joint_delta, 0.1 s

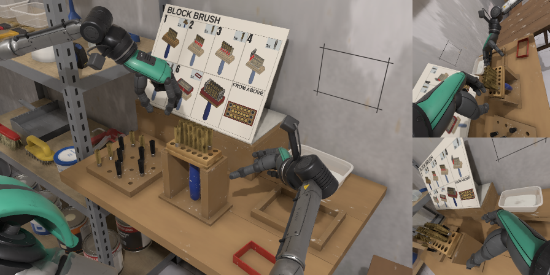R joints 57 47 -44 76 -71 55 -158, 615 -165 147, -19 86 -47, 98 13 -17, 96, tips 15 -12 123, 21 106 124, 4 106 125, -12 107 122, -28 104 102. L joints 98 38 -73 99 80 -69 5, 550 36 255, 14 7 -99, -58 81 -3, 25, tips 15 -27 124, 24 -67 126, 6 -67 126, -10 -40 66, -21 -39 60. Torso joints 230. Base. Camera -27 -575 692, 66 54 -53, 63 -78 -1

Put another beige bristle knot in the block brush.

Rt500500500i500500500m500500500r500500500l500500500 L498537501518469489578501t500500500i500500500m500500500r500500500l500500500 B500500500
